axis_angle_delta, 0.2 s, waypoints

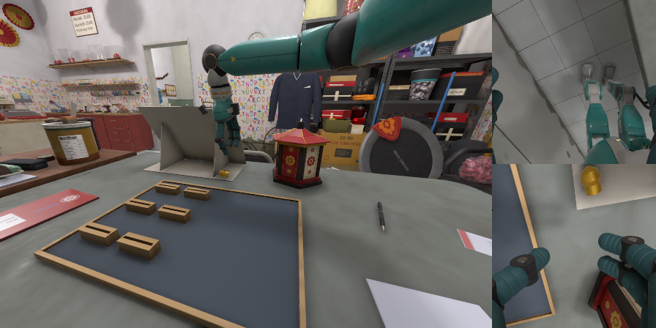R 571 -403 145, 5 -18 -98, 41 -89 19, 43, tips 0 -31 145, 12 30 147, -12 29 147. L 426 236 332, 0 0 -100, 0 -100 0, 126, tips 0 75 145, 12 -74 147, -12 -74 147. Base. Head -46 20. Camera 168 -67 272, 66 -67 -34, -72 -70 0

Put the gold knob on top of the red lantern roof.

right position: 3.0 -0.2 -2.8; rotation: -0.26 -0.15 0.95 4.3; gripper: 4.3; thumb: 0.0 0.0 0.0; index: 0.0 0.0 0.0; middle: 0.0 0.0 0.0
left position: 0.0 0.0 0.0
base: 0.0 0.0 0.0
